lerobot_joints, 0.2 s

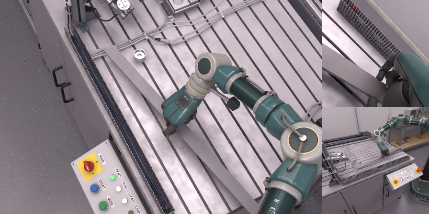R joints 68 107 -88 74 140 -78 -102, 267 -596 34, -1 1 -100, 54 84 1, 18, tips 17 23 106, 17 68 107, 6 45 64, -10 42 58, -22 41 52. Torso joints 579. Camera 215 21 1366, 8 -44 -89, -95 -29 6
{"j1.pos": 67.6, "j2.pos": 107.4, "j3.pos": -88.3, "j4.pos": 73.9, "j5.pos": 140.3, "j6.pos": -78.4, "j7.pos": -101.9, "grip.pos": 19, "thumb_x.pos": 16.8, "thumb_y.pos": 23.5, "thumb_z.pos": 106.4, "index_x.pos": 17.1, "index_y.pos": 68.5, "index_z.pos": 107.4, "middle_x.pos": 6.3, "middle_y.pos": 44.6, "middle_z.pos": 64.1, "ring_x.pos": -9.7, "ring_y.pos": 42.0, "ring_z.pos": 57.5, "little_x.pos": -21.9, "little_y.pos": 41.5, "little_z.pos": 51.8, "t1.pos": 578.9}

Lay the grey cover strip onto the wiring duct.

{"j1.pos": 67.5, "j2.pos": 107.6, "j3.pos": -86.2, "j4.pos": 75.6, "j5.pos": 139.4, "j6.pos": -78.4, "j7.pos": -98.4, "grip.pos": 14, "thumb_x.pos": 16.6, "thumb_y.pos": 25.1, "thumb_z.pos": 105.3, "index_x.pos": 17.3, "index_y.pos": 64.1, "index_z.pos": 106.0, "middle_x.pos": 6.3, "middle_y.pos": 44.6, "middle_z.pos": 64.0, "ring_x.pos": -9.9, "ring_y.pos": 41.5, "ring_z.pos": 57.8, "little_x.pos": -21.6, "little_y.pos": 41.5, "little_z.pos": 51.6, "t1.pos": 578.9}
